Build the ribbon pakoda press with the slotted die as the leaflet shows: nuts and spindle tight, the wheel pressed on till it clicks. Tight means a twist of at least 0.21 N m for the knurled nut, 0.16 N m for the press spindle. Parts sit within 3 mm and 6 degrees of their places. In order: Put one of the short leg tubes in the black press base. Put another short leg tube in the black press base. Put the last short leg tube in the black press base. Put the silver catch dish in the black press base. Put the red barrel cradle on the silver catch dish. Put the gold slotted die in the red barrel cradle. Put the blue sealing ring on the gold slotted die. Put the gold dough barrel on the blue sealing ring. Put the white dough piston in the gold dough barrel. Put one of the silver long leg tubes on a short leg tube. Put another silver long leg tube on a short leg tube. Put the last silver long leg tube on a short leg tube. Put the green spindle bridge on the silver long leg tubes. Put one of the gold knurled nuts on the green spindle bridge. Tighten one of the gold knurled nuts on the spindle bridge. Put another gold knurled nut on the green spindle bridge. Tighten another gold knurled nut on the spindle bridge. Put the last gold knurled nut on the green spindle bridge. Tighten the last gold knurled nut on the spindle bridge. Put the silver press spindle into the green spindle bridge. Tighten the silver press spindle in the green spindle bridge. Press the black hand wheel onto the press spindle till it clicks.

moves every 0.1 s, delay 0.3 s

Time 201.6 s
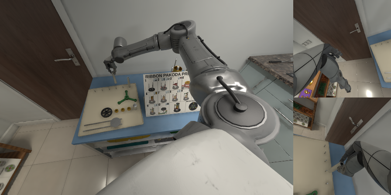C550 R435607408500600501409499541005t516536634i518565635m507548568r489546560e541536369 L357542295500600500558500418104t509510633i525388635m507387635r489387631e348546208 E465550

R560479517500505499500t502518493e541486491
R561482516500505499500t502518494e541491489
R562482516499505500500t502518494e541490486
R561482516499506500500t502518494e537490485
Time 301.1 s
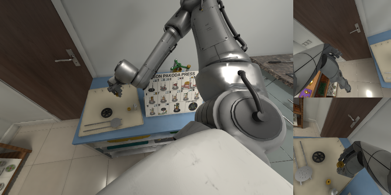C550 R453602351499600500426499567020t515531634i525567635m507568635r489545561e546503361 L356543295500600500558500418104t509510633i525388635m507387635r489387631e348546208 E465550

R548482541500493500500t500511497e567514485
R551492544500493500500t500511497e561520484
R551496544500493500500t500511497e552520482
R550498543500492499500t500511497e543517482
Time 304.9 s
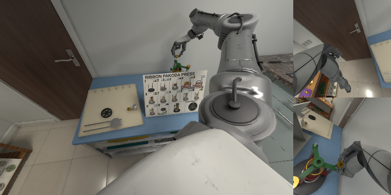C550 R558597444500600500401500515020t515531634i526567635m507568635r488546560e582532358 L356543295500600500558500418104t509510633i525388635m507387635r489387631e347546208 E465550

R500503498500500499500
R499503497e499507501
R499503497
R500503498
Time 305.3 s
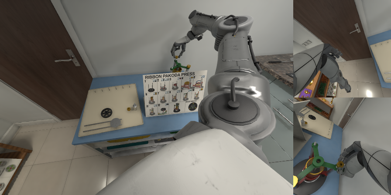C550 R558599444500600498401500515020t515531634i526567635m507568635r488546560e580534360 L356543295500600500558500418104t509510633i525388635m507387635r489387631e347546208 E465550

R500503498
R499504498
hold
hold
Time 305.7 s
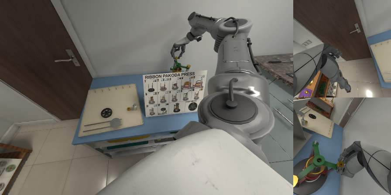C550 R557601444500600498401501515020t515531634i526567635m507568635r488546560e580535360 L356542295500600500558500418104t509510633i525388635m507387635r489387631e347546208 E465550

hold
R500499498
hold
R500499499500507500500
R500499499500525500500
R501499498501539500500
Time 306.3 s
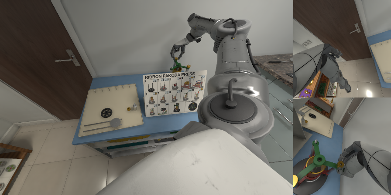C550 R557602444500600498401501515020t515531634i526567635m507568635r488546560e580536360 L356543295500600500558500418104t509510633i525388635m507387635r489387631e347546208 E465550

R501499497501542500500
R501499498501539500500e520476480
R500499498501537501500
R500499498501535501500
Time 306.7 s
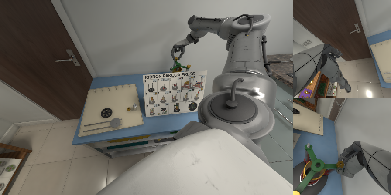C550 R558602444500600498415501552020t515531634i526567635m507568635r488546560e594527350 L356542295500600500558500418104t509510633i525388635m507387635r489387631e347546208 E465550

R500499498501532500500
R500499497501531500500
R500500497501535500500
R500500497501540500500
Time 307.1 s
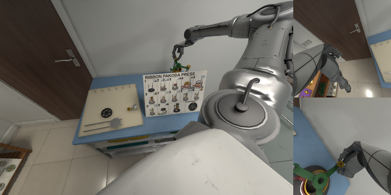C550 R558602444499600498453501589020t515532634i526567635m507568635r488546560e599521344 L356543296500600500558500418104t509510633i525388635m507387635r489387631e347546208 E465550

R500499498501543500500
R499499498500548499500i498494498m499492497
R499500498500552499500
R499500498500554499500
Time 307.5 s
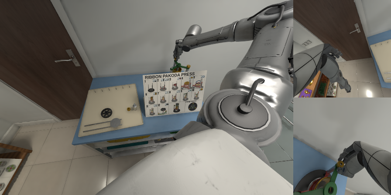C550 R557602444497600499505501600020t516532634i527568635m507569635r488546560e599521345 L356543295500600500558500418104t509510633i525388635m507387635r489387631e347546208 E465550

R499499498500554499500
R499499498499554499500
R499499498499554499500t502507499i499496499m500495499e445510529
R499499498498554499500t500502500i500499500m500499500
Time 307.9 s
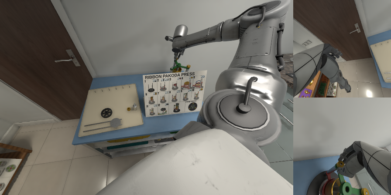C550 R558603444497600502573501569020t516532634i526568635m506568635r488546560e586524354 L356543296500600500558500418104t509510633i525388635m507387635r489387631e347546208 E465550

R499499497498548498500t500500499i500501500m500501500
R498500497499528498500t500500499i500501500m500501500
Ri500501500m500501500
Rt500499500i500501500m500501500
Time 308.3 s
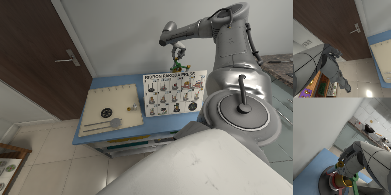C550 R558602444498600503600502497021t515531634i526568635m506569636r488546560e566529364 L356543295500600500558500418104t509510633i525388635m507387635r489387631e347546208 E465550

Rt499496501i500504500m500504500
Rt499495501i499507500m500506500r500498504
Ri499507500r500499506
Ri500503500r501499506
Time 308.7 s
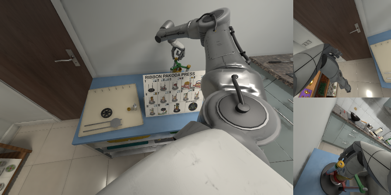C550 R557603443500600502598501482024t515530634i526570636m506570636r488546560e563530365 L356542295500600500558500418104t509510633i525388635m507387635r489387631e347546207 E465550

R501498499500488500500r501499506
R502498499500466501500i500498500r501499505
R502498498500450501500i500499500m501500500r500499504e544483481
R502498497500445501500
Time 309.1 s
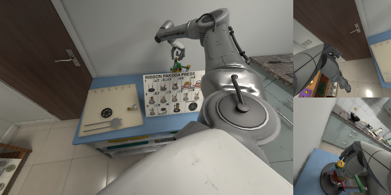C550 R557603444500600502599500484034t514526634i526577636m506576636r489545566e565529365 L356543295500600500558500418104t509510633i525388635m507387635r489387631e347546208 E465550

R500499498500444500500
R500499499500444500500
R500499499500444501500
R501499499500444502500e532496476
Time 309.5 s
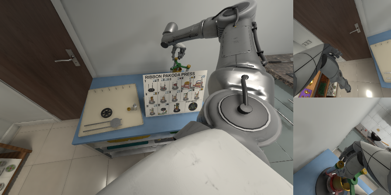C550 R557602444499600500585501552034t514526635i526576635m507576636r489544571e585523355 L356542295500600500558500418104t509510633i525388635m507387635r489387631e347546208 E465550

R501498498501447502500t501505500i500496500m500496500
R501497498501454502500t501506500i500495500m500494500
R501498499501459501500t501506500i500495500
R501498500501462501500t501505500i500494500m500494500
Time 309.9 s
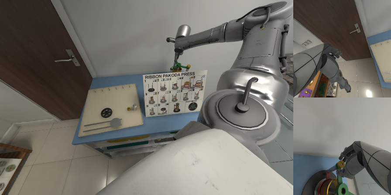C550 R557603444500600498519502598034t514526635i526576635m507576636r489544571e598522345 L356543296500600500558500418104t509510633i525388635m507387635r489387631e347546208 E465550

R501498500500465501500t501505500i500494500m500500499
R500498499500467501500t500501500i500499500m500499500
R500498498500466500500t500505498i499497499m500498499e491515512
R500498498500462500500t501509497i499496498m499495499r500500497e488525516
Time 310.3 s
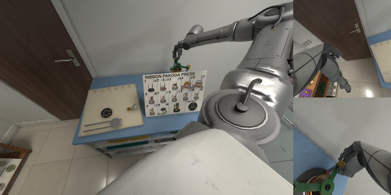C550 R558603444500600499460501592022t515532635i526570636m507570636r489544571e599522344 L356543296500600500558500418104t509510633i525388635m507387635r489387631e347546208 E465550

R500498498500459500500t501512496i499494498m499494498
R499498498500482501500t501511497r500500497
R499498498500515500500t501511497m500494498r500500497
R500498497500535499500t501512497r500500497
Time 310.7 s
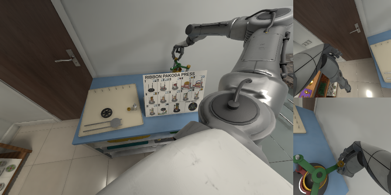C550 R558603444501600500419501559020t516533634i526569635m507570636r489544570e595530350 L356543296500600500558500418104t509510633i525388635m507387635r489387631e347546208 E465550

R501498497500538500500t501511498m500496499r500500497
R500498498500536500500t501511497m500495498r500501497
R499498498501536500500t500510497i498494498r500501497
R498498498501537500500t500511497r500501497
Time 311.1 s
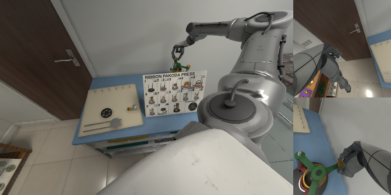C550 R558603444501600499434501575019t516534634i526569635m506569636r489544566e600526345 L356543295500600500558500418104t509510633i525388635m507387635r489387631e347546208 E465550

R498498498501539500500t500510497r500501497
R498498498501542499500t500510497
R499498499501548499500t500510497r500501499e482504516
R499498499501554499500t500510497m501494497r500501499
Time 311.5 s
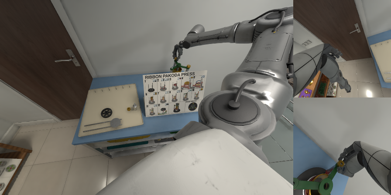C550 R557603443500600498482502598019t516534634i526569635m506569635r489545562e601525343 L356543295500600500558500418104t509510633i525388635m507387635r489387631e347546208 E465550

R499497499501556499500t500510497
R499497499500556498500t500510497m500494498
R499497499499556498500t500511497e449510532
R500497499499557498500t500508498i499496499m500496499
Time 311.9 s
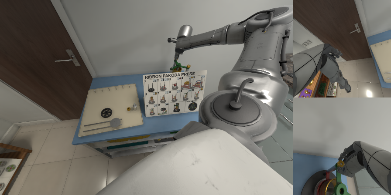C550 R557603444499600499552501585019t516534634i526569635m507569635r489546560e593527351 L356542295500600500558500418104t509510633i525388635m507387635r489387631e347546208 E465550

R500497499500557498500t500502500i500499500m500499500
R500497498500551498500t500500499i500501500m501501500
R499497497499531498500t500500499i500501500
Rt500499500i500501500m500501499
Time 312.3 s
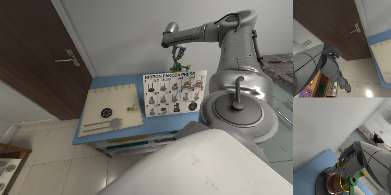C550 R557603444498600500598502519020t516533634i526569635m507569635r489546560e573532363 L356543295500600500558500418104t509510633i525388635m507387635r489387631e347546208 E465550

Ri500501500m500501499
Rt499497501i500503500m500504500
Rt499495500i500505500m500505500r500499504
Rr500497507
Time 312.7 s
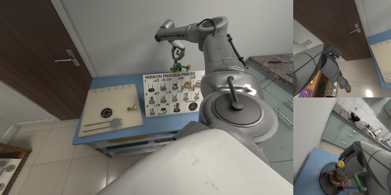C550 R557602443499600499598501482023t515531634i526571635m507570635r489546560e564535365 L357542295500600500558500418104t509510633i525388635m507387635r489387631e347546207 E465550

Ri500502500r500498508
Rr500499506
R501499498500490500500r500500504e505494498
R502498499500469500500r500500503
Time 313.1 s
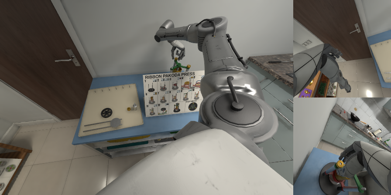C550 R557602444500600499598500482033t515527634i526576636m507575635r489544565e564536366 L356543295500600500558500418104t509510633i525388635m507387635r489387631e347546208 E465550

R501498498500453500500
R501498497501447501500
R501499498501445501500
R501499499500445501500
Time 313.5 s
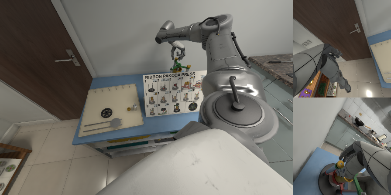C550 R558603444501600499599499512033t515526634i526576636m507575635r489544571e575531361 L357543295500600500558500418104t509510633i525388635m507387635r489387631e348546207 E465550

R500499499500445501500e537489473
R500498499500445501500
R500497498500447501500t500503500i500496500m500498500
R501498498501453502500t501505500i500495500m500496500
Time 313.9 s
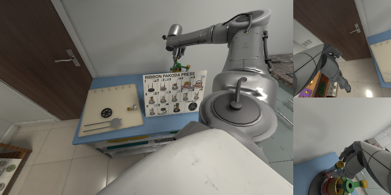C550 R558603444502600499560500580033t515526634i526576636m507575635r489544571e593527351 L356543295500600500558500418104t509510633i525388635m507387635r489387631e347546208 E465550

R501498498501457502500i500494500m500496500
R501498499500460502500t501504500i500494500m500496500
R501497500500464501500t501504500i499494500m500501500
R500497500500466501500i499499499m500501500
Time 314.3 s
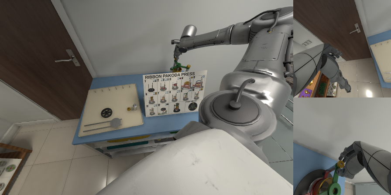C550 R557603444502600499491501600027t515529634i526572636m507573635r489544571e601525344 L356542296500600500558500418104t509510633i525388635m507387635r489387631e347546208 E465550

R500498499500465501500t500501500i499497499m500499500
R500498499500462500500t500504498i499494498m500496499r500500499e487522517
R499498498500463501500t500508497i499491498m500494498r500500497
R500499498499489501500t501511497
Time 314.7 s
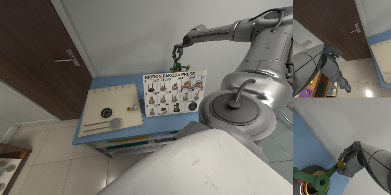C550 R558603444501600500441501581023t516532634i526571636m507573635r489544571e600526345 L356543296500600500558500418104t509510633i525388635m507387635r489387631e347546208 E465550

R500498498499519500500t500510498r500500497
R501497498500535499500t500511498r500500497
R501498498501538500500t500510497r500500497
R500499498501537501500t500509497r500500497
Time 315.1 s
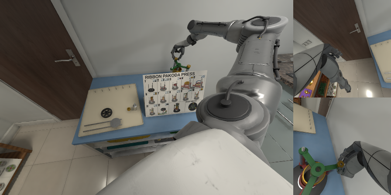C550 R558603444501600500420501560020t516532634i526568635m507569634r489544568e599529347 L356543295500600500558500418104t509510633i525388635m507387635r489387631e347546207 E465550

R499499498501537500500t500509497r500501497
R499498498501540500500t500509498r500501497
R499498498501544500500t500509498r500501497
R499498499501548499500t500509498
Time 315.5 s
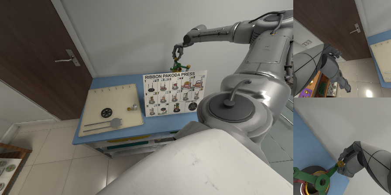C550 R558603444500600499463501593020t516533634i526569636m507570634r489544565e603526343 L356543295500600500558500418104t509510633i525388635m507387635r489387631e347546208 E465550

R500498499501552499500t500509497r500501498
R500498499501555499500t500509497
R500498499501555499500t500509497r500501499
R500498499500555498500t500509497
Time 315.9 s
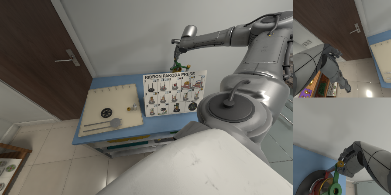C550 R557603444500600499528501596020t516533634i526569636m507570634r489545561e598529348 L356542295500600500558500418104t509510633i525388635m507387635r489387631e347546208 E465550

R500498499499556498500t500509498i499494499e446511531
R500498499500556499500t500504499i500498499m500499500
R500497499500554498500t500501500i500501500m500501500
R500498498499538498500t500501500m500501500
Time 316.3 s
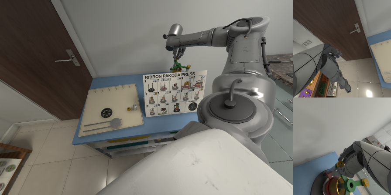C550 R558603444499600500589501546020t516532634i526568636m507569634r489546560e582534359 L356543295500600500558500418104t509510633i525388635m507387635r489387631e347546208 E465550

R499498497499517499500t500500499i500502500m500502500
Rt500499500i500502500
R501498497500501499500t500498500i500502500m500502500
Rt499496500i500504500m500504500
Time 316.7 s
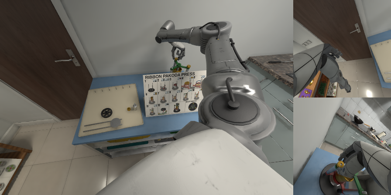C550 R558603444500600500599500483023t515531634i526569636m507570634r489546560e566539365 L356543295500600500558500418104t509510633i525388635m507387635r489387631e348546207 E465550

Rt499496500m500503500
Rt500498500i500504500r500499502
R500499499500491500500t500499500m500501501r500499506
R501499499500470500500i499501500r500499506e527489490
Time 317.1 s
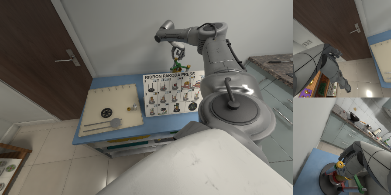C550 R558602444500600500598500481029t515528634i526573636m507573634r489546560e565539366 L356543295500600500558500418104t509510633i525388635m507387635r489387631e347546208 E465550

R502499498500453500500m500501501r500499506
R502498497500447501500r500499505
R501498497500445501500r500499504
R500499498500444501500r500499503
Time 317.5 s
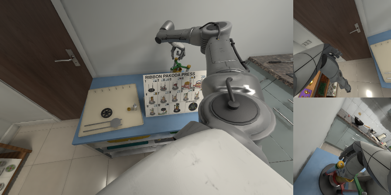C550 R558603444501600500599499510033t515526634i526576636m507575635r489545566e577535361 L357543295500600500558500418104t509510633i525388635m507387635r489387631e348546207 E465550

R499499499500444501500e537487473
R499499499500445501500
R500498498500447502500t500501501i500497500m500497500
R501498498500451502500t501504501i500494500m500495500
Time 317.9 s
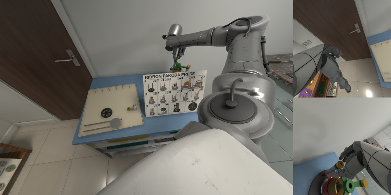C550 R558603444501600499561500579033t515526634i525576636m507575635r489544571e595530350 L356542295500600500558500418104t509510633i525388635m507387635r489387631e347546208 E465550

R502498498500454502500m500495500
R501498499500458501500t501506500i500494500m500495500
R501497500501462501500t501506500i500499500m500500499
R500497500501465501500t501506500m500501500
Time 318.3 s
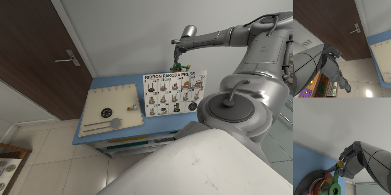C550 R557603444502600499490502599027t515528635i525572636m507572636r489543571e602527343 L356543296500600500558500418104t509510633i525388635m507387635r489387631e347546208 E465550

R500497499500463501500t500503499i500496499m500498499
R499497499499460500500t500507497i499493498m500495499r500500498e484526519
R498498499499465501500t501510496i499490497m500493498r500500497
R501500498499496501500t501513496i499493498r500500497
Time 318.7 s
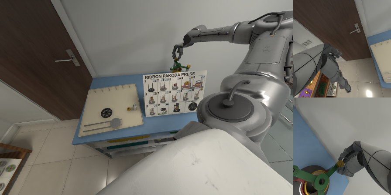C550 R558603444501600500438501579022t515533635i526571636m507571635r489543571e600528346 L356543296500600500558500418104t509510633i525388635m507387635r489387631e347546208 E465550

R501499498500526500500t501513497r500500497
R501498497500539499500t501513497r500500497
R501499497500539500500t501512497r500500497
R499499498501538500500t501511497i498492498r500501497
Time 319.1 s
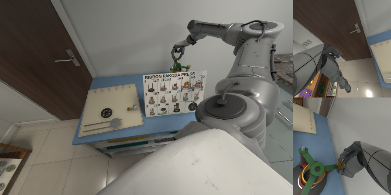C550 R558603444501600500421501561020t516532634i526569635m507567634r489543568e600532346 L356543295500600500558500418104t509510633i525388635m507387635r489387631e347546207 E465550

R498499498501539500500t501510497r500501497
R499499498501542500500t501511497r500501497
R499499498501546500500t501511497r500501497
R499499498501551499500t501511497
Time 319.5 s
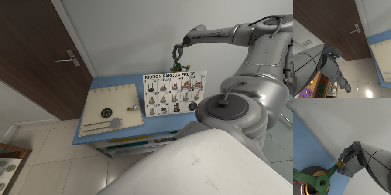C550 R558603444501600499466502594019t516533634i526569636m507568635r489544564e603529343 L356543296500600500558500418104t509510633i525388635m507387635r489387631e347546208 E465550

R499500499501554499500t501511497r500501499
R499499499501555499500t501511497r500502499
R499499500501556499500t501511497
R499500500500556498500t501511497i499493498e450515532
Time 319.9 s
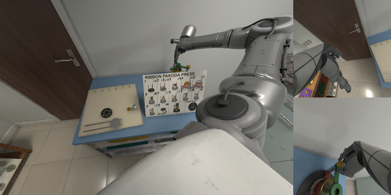C550 R558603444499600499535501594020t516533634i526569636m507568635r489545561e598533348 L356543296500600500558500418104t509510633i525388635m507387635r489387631e347546208 E465550

R499499499500556498500t500508498i499496499m500498499
R499499500500556498500t500503499i500499500m500499500r500499500
R500499499500550498500t500501500i500501500m500501500e442518524
R500499498499531498500t500500499i500501500m500501500
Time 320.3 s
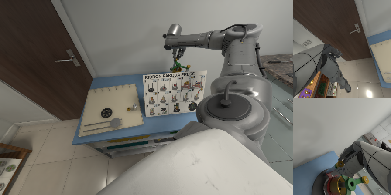C550 R558603444499600500592501539020t515532634i526568635m507567634r489547560e581539360 L356543296500600500558500418104t509510633i525388635m507387635r489387631e347546208 E465550

R500499498t500499500i500502500m500501500
R500499498500502499500m500501500
Rt499497500i500504500m500503500
Rt499495500i500505500m500506500r500499504
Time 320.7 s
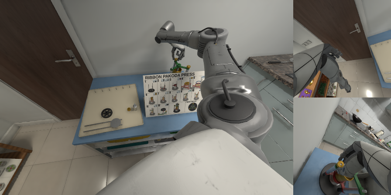C550 R558604444500600499598500482023t515531634i526570636m507569635r489546560e566544366 L356544295500600500558500418104t509510633i525388635m507387635r489387631e347547207 E465550

Rt499496500r500498506
Rr500498508
Rr500499506
R501498498501486500500r500499505
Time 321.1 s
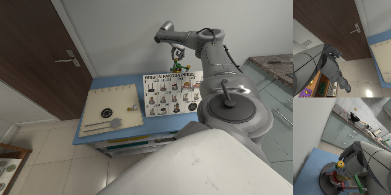C550 R557604444500600499598500482031t515527634i526574636m507573635r489545562e566544366 L356543295500600500558500418104t509510633i525388635m507387635r489387631e347547207 E465550

R501498499501464500500r500500503
R502498498500449500500e548482479
R502499497500444500500
R501499497500444501500
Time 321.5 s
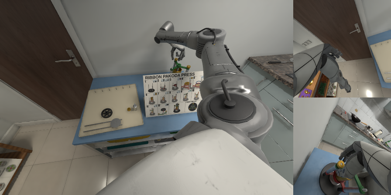C550 R558604444501600500600499497034t514526634i526576636m507575635r489543570e574542363 L357544295500600500558500418104t509510633i525388635m507387635r489387631e348547207 E465550

R500498498500443501500
R500499498500443501500
R501498498500444501500t500501500i500499500
R501498498500447501500t501504500i500495500m500497500
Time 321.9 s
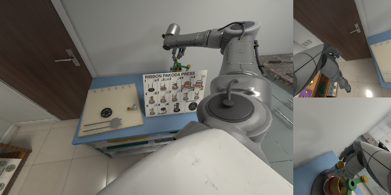C550 R558602444501600500571499571034t514526634i526576636m507575635r489544571e593534352 L356542295500600500558500418104t509510633i525388635m507387635r489387631e347546208 E465550

R501497498501452502500t501505500i500494500m500496500e512489488
R501498499500456502500t501505500i500494500m500496500
R501497500500460501500t501504500i500494500m500496500
R501498500501463501500t501504500i500498499m500496500
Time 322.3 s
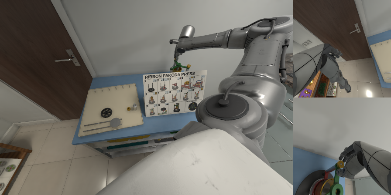C550 R557603444502600499499501600030t515528634i526573636m507574635r489544571e603529343 L356542296500600500558500418104t509510633i525388635m507387635r489387631e347546208 E465550

R501498500500464501500t500499500m500496500
R500497499500461500500m500496500e487521517
R499497498500457500500i499499500m500495500
R500499497499472501500t501505499i499498500m500500499
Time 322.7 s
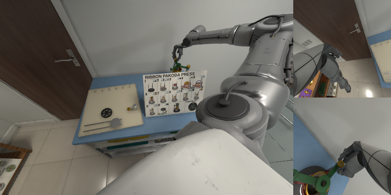C550 R558603444501600501444500583022t515532634i526570636m507569635r489544571e602530345 L356543296500600500558500418104t509510633i525388635m507387635r489387631e347546208 E465550

R499499497499505501500t501510498i499495499m500498498r500500498
R500498497499532500500t501514497i499493498m500497498r500500497
R501497496500540500500t501512497m500496499r500500497
R500498497501540501500t500510497m499495498r500500497
